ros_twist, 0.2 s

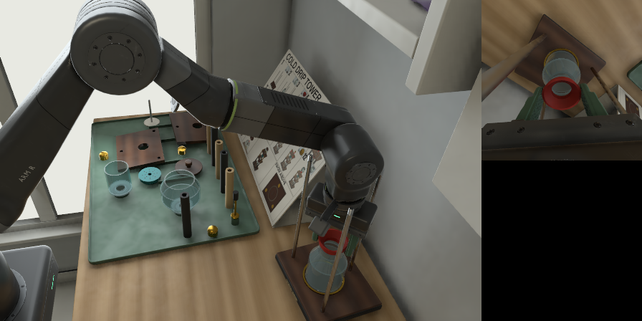R 719 -48 137, 8 9 -99, -72 70 0, 57. Base. Camera 416 -498 734, 19 76 -62, 97 -22 3

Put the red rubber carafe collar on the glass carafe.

twist: {linear: {x: -0.001, y: -0.003, z: -0.010}, angular: {x: 0.00, y: 0.01, z: 0.36}}
gripper: {position: 0.047}
cmd_vel: {linear: {x: 0.000, y: 0.000}, angular: {z: 0.00}}
